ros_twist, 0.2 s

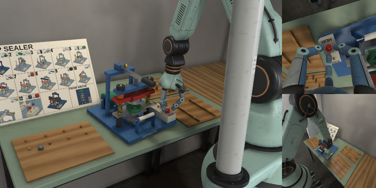R 348 -32 77, 0 0 -100, 71 70 0, 27, tips 0 -22 147, 19 11 146, -19 11 146. Base. Camera -325 650 571, 71 -57 -43, -60 -80 7

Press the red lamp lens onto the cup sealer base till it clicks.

twist: {linear: {x: 0.000, y: -0.001, z: -0.025}, angular: {x: 0.00, y: 0.00, z: 0.00}}
gripper: {position: 0.028}
thumb: {thumb_x: 0.000, thumb_y: 0.000, thumb_z: 0.000}
index: {index_x: 0.000, index_y: 0.000, index_z: 0.000}
middle: {middle_x: 0.000, middle_y: 0.000, middle_z: 0.000}
cmd_vel: {linear: {x: 0.000, y: 0.000}, angular: {z: 0.00}}
